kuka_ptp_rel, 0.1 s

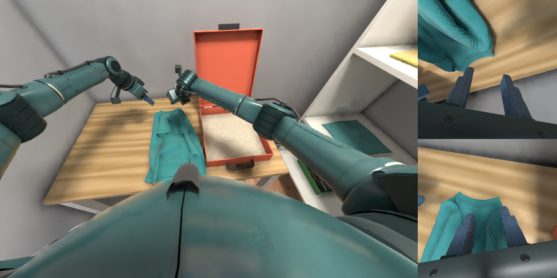R joints 66 0 -67 54 -139 55 27, 668 66 114, 58 30 -76, 46 -89 0, 36. L joints 82 25 -93 44 102 -59 -32, 685 206 112, 30 -30 -91, 72 69 1, 40. Torso joints 413. Base. Camera 103 -9 532, 60 -8 -80, -13 -99 0

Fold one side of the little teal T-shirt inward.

R: PTP_REL {A1 -0.45, A2 1.38, A3 -0.10, A4 4.36, A5 0.15, A6 4.51, A7 2.93}
L: PTP_REL {A1 -0.10, A2 -0.45, A3 0.39, A4 -0.89, A5 0.49, A6 -1.58, A7 -2.44}
L: GRIP(39.9)
